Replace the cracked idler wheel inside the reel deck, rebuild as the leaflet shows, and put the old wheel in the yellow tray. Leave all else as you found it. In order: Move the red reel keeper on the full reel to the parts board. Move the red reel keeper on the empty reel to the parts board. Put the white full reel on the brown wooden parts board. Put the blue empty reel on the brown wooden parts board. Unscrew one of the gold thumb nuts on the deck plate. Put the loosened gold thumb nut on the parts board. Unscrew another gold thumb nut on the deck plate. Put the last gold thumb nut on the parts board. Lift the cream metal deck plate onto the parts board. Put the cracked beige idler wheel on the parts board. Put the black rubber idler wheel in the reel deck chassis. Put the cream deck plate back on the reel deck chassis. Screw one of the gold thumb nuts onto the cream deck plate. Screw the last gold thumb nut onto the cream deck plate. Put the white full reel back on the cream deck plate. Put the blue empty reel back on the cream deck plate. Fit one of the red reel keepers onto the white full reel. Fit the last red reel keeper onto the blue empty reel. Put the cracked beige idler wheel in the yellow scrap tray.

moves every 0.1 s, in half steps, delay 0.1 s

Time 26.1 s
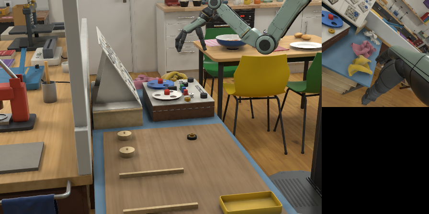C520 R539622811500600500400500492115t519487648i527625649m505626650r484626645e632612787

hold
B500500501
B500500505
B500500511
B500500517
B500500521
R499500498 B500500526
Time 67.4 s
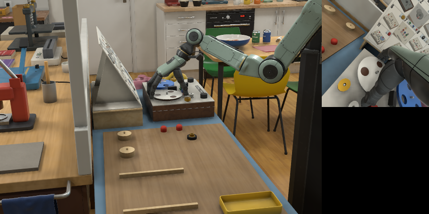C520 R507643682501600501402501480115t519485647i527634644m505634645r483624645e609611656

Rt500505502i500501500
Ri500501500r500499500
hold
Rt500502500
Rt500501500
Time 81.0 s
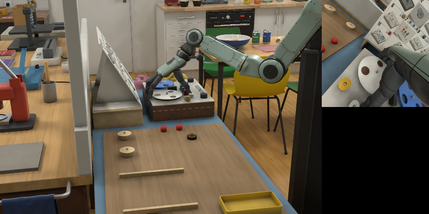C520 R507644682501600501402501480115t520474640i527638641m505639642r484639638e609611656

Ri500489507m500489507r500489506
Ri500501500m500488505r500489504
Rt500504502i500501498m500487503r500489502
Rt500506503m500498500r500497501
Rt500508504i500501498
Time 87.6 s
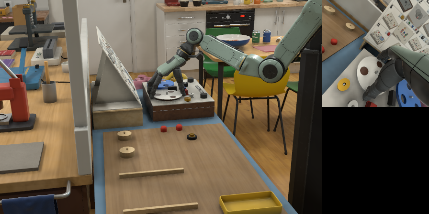C520 R507643682501600500402501480115t519494650i528632646m504631648r484624646e608610656

R503482500
R503482500
Rt503533501r500496501
Rt502520499i499478505m501488501r500497500
Rm501488501
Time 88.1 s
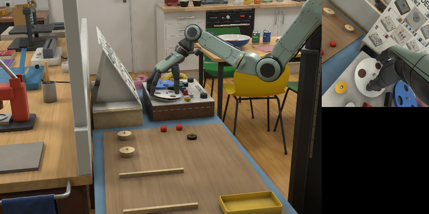C520 R505639682502600501402502480088t518520653i528626648m504627649r484620647e606609657

hold
R513504500500500500500t502498500i499487503m501494500r500504498
R512500499500500497500t499473496i499502497m501505496r500512495
R513498500t501452489i499512492m501511493r500516493
Rt500454487i499513492m501512493r500514493
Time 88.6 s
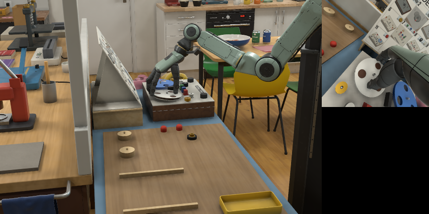C520 R506639681505600501402505480101t518510651i528629646m504630646r484627643e606609657

Rt501473489i499511493m501510494r500511495
Ri500505498m500504498r500506497
Ri500501500
Ri500498501m500499501
hold
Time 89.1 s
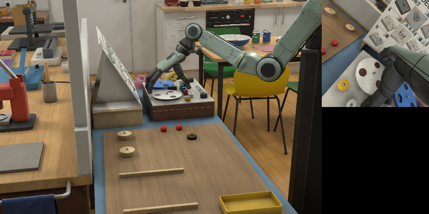C520 R507639682504600501402504480115t519473639i527641639m505641640r484641636e606609657

hold
R500508500
R499516498500500503500
R500520500
R501518502
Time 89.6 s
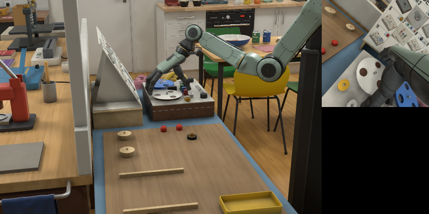C520 R507641681502600500402503480115t519473639i527639640m505641641r484641636e608610657

R502510499
hold
hold
Rt500501501m500498501r500498501
Rt500504503i500497503m500495504r500495504
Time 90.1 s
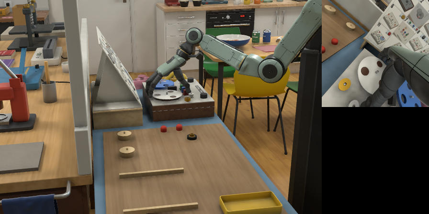C520 R507643681502600501402502480115t519473639i527639640m505641641r484641636e608610656

Rt500505503
Ri500496503m500495503r500495503
Ri500494504m500495503r500495502
Rt500501501m500499500
Rt500501501
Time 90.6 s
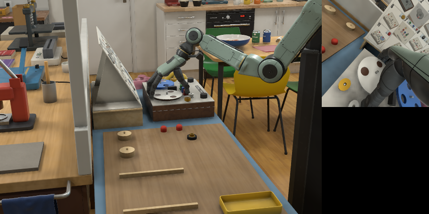C520 R507643681502600501402502480115t519478642i527634645m505634645r484633641e608610656

Rt500503502i500499500r500500501
Rt500501500i500495502m500498501r500497502
Rt500504501i500493503m500496502r500495503
Rt500506501i500491503
R501502502m500496501
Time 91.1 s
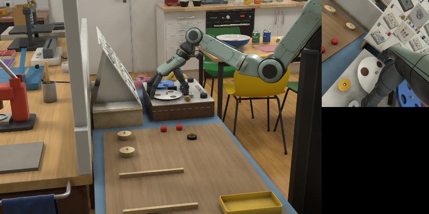C520 R507643681502600501402502480115t519483644i527632646m505633646r484628644e608610656

R504504502t500505501i500492503m500496501r500497501
R506504501t500503501r500498501
Rm500497501
Rt500494499i499500499m500500501r500506497
Rt500493499
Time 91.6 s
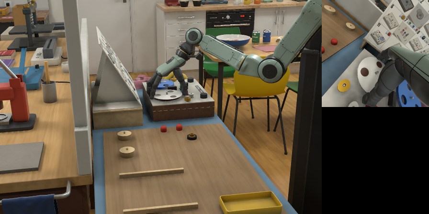C520 R506643681502600501402502480115t519487645i528631646m505632646r484627645e608610656

hold
R503502500498500501500m500498500r500502499
R501504502500500503500t501501501i499500500r500498501
Rt500504503i499500500r500494503
Rt500508504i500500501r500491503
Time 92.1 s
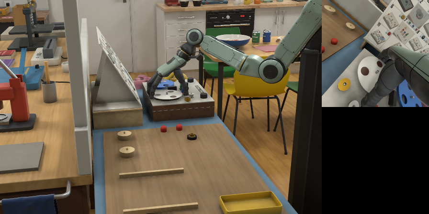C520 R507644682500600500402501480115t519482645i527634644m505633646r484631643e609611656

Rt500510503i500499500m500499500r500490502
Rt500506502r500498501
hold
Rt500501500
Rt500501500i500501500
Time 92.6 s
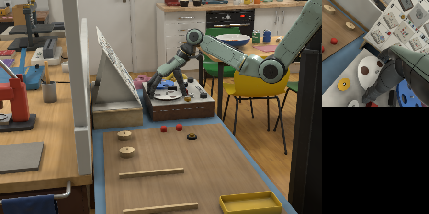C520 R507644682501600500402501480115t519490648i527634644m505633646r483625645e609611656

Rr501500500
hold
Rt500500501
hold
R500500497
R499498498500500497500t500501500
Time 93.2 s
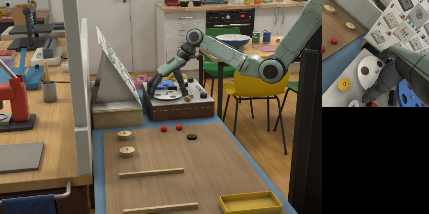C520 R507644682501600500402501480115t519490648i527635644m505633646r484626645e609611656

R500498500
hold
Rt501500500
Rt500499500
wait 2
Rt500501500r500499500
Rt500502500
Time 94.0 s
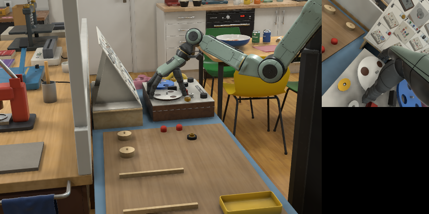C520 R507643682502600501402502480115t519490648i527635644m505633646r484626645e608610656

Rt500503500
Rt500506500
Rt500498499i500498501r500502500
Ri500496501m500498500
Rt500502501i500493503m500496501r500501500
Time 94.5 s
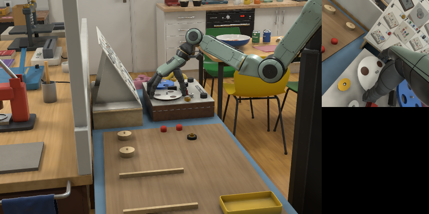C520 R507643682502600501402502480115t519491648i527634644m505633646r484628645e608610656

Rt500508502i500492503m500496501
Rm500496501
hold
R503494500
R502488499
R500486500t501505501
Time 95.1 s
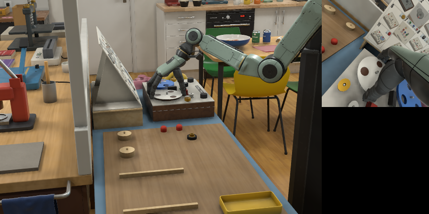C520 R507643682502600501402502480115t519493648i527632645m505632646r484628645e608610656

R502486499t501509503i500488505m501491504r500497501
R503492500t501509503
hold
hold
hold
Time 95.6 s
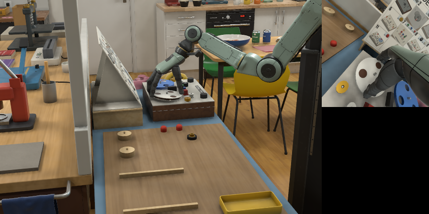C520 R506640681502600501402502480109t520500651i528628648m505628649r484625646e607610657

R508498501502500503500i499492502m500495500
R509498498504500505500t500495499i499497501m500499499r500504498
Rt498483494i499505496m500506495r500510494
R508498501501500502500t500474490i500510494m501510493r500510494
Rt498477490i500509494m501509494r500511493
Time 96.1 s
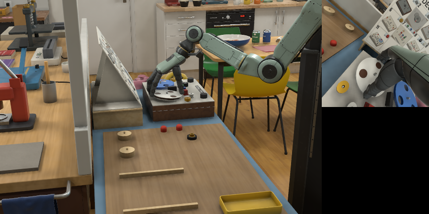C520 R507640681501600502402501480115t518490648i527632645m505633646r484631642e608611656

hold
Rt500495497
Rt500499498
Rt502500499m500499500
hold
